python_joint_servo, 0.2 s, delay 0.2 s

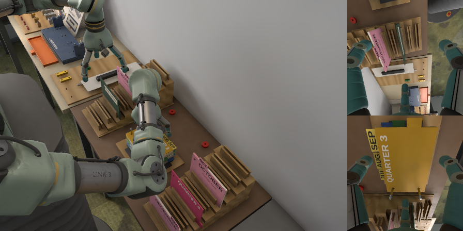R joints 45 6 -57 89 92 -137 -36, 465 1 95, 2 0 -100, -85 52 -1, 137, tips 0 -75 147, 66 39 147, -66 39 147. L joints 69 48 -66 120 128 -130 134, 426 228 254, 0 0 -100, -94 -33 0, 137, tips 0 77 146, 66 -38 147, -66 -38 146. Torso joints 481. Base. Camera 136 -542 870, 43 53 -73, 81 -58 5
right.servo_j([0.780, 0.102, -1.000, 1.557, 1.612, -2.394, -0.620])
right.gripper.move(0.137)
right.move_thumb(0.000, -0.075, 0.147)
right.move_index(0.066, 0.039, 0.147)
right.move_middle(-0.066, 0.039, 0.147)
left.servo_j([1.198, 0.830, -1.156, 2.094, 2.230, -2.268, 2.347])
left.gripper.move(0.137)
left.move_thumb(0.000, 0.077, 0.146)
left.move_index(0.066, -0.038, 0.147)
left.move_middle(-0.066, -0.038, 0.146)
torso.move(0.481)
base.move(0.000, 0.000, 0.000)

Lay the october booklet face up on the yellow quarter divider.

right.servo_j([0.875, 0.131, -1.051, 1.620, 1.784, -2.459, -0.476])
right.move_thumb(0.000, -0.076, 0.146)
right.move_index(0.067, 0.038, 0.147)
left.gripper.move(0.138)
left.move_thumb(0.000, 0.077, 0.147)
left.move_index(0.066, -0.038, 0.146)
left.move_middle(-0.066, -0.038, 0.147)
